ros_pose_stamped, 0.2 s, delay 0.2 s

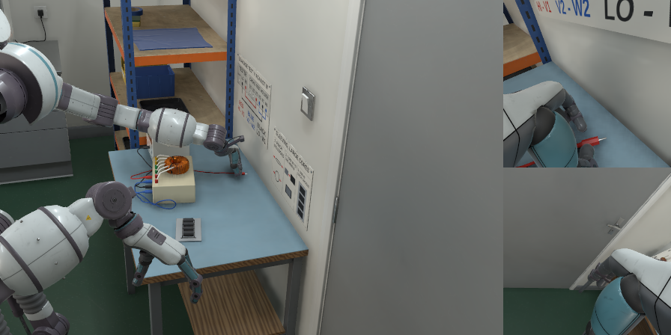R 632 -221 1103, 0 0 -100, 100 0 0, 119, tips 21 -14 152, 30 130 154, 6 130 154. L 525 855 808, 37 1 -93, 23 -97 8, 12, tips 24 -35 134, 26 -81 135, 8 -54 93. Base. Camera 1031 -1162 1974, -19 86 -48, 97 24 4
right_pose: {position: {x: 0.6317, y: -0.2213, z: 1.1034}, orientation: {x: -0.707, y: -0.707, z: 0.000, w: 0.000}}
right_gripper: {position: 0.1190}
right_thumb: {thumb_x: 0.0213, thumb_y: -0.0135, thumb_z: 0.1519}
right_index: {index_x: 0.0299, index_y: 0.1296, index_z: 0.1536}
right_middle: {middle_x: 0.0058, middle_y: 0.1302, middle_z: 0.1545}
left_pose: {position: {x: 0.5254, y: 0.8551, z: 0.8081}, orientation: {x: 0.975, y: 0.120, z: 0.188, w: 0.017}}
left_gripper: {position: 0.0117}
left_thumb: {thumb_x: 0.0243, thumb_y: -0.0355, thumb_z: 0.1336}
left_index: {index_x: 0.0258, index_y: -0.0810, index_z: 0.1354}
left_middle: {middle_x: 0.0085, middle_y: -0.0541, middle_z: 0.0928}
base: {forward: 0.0000, left: 0.0000, turn_left: 0.000}

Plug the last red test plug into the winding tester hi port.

right_pose: {position: {x: 0.6315, y: -0.2215, z: 1.1037}, orientation: {x: -0.707, y: -0.707, z: -0.001, w: 0.001}}
right_thumb: {thumb_x: 0.0213, thumb_y: -0.0134, thumb_z: 0.1520}
right_index: {index_x: 0.0300, index_y: 0.1295, index_z: 0.1536}
right_middle: {middle_x: 0.0057, middle_y: 0.1302, middle_z: 0.1545}
left_pose: {position: {x: 0.5256, y: 0.8554, z: 0.7939}, orientation: {x: 0.974, y: 0.120, z: 0.192, w: 0.014}}
left_gripper: {position: 0.0116}
left_thumb: {thumb_x: 0.0242, thumb_y: -0.0356, thumb_z: 0.1336}
left_index: {index_x: 0.0255, index_y: -0.0809, index_z: 0.1353}
left_middle: {middle_x: 0.0085, middle_y: -0.0541, middle_z: 0.0930}
